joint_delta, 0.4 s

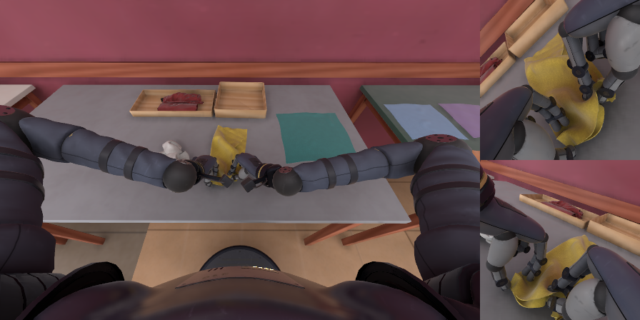R joints 75 39 -109 130 3 -50 112, 413 27 35, 7 51 -86, 91 33 27, 0, tips 15 35 125, 23 48 125, 6 49 124, -10 43 56, -22 41 51. L joints 91 40 -118 136 29 -74 102, 409 101 16, 3 -1 -100, -98 18 -3, 25, tips 15 -22 125, 23 -63 125, 7 -63 125, -10 -40 66, -21 -39 59. Torso joints 622. Base. Head 0 54. Camera 122 0 524, 58 0 -81, 0 -100 0

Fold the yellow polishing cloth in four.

R500500500499501501500500t501515495i499496498m500497498r500500500l501499501 L497499498497496501500484t500491500i500508500m500508500r500500500l501500500
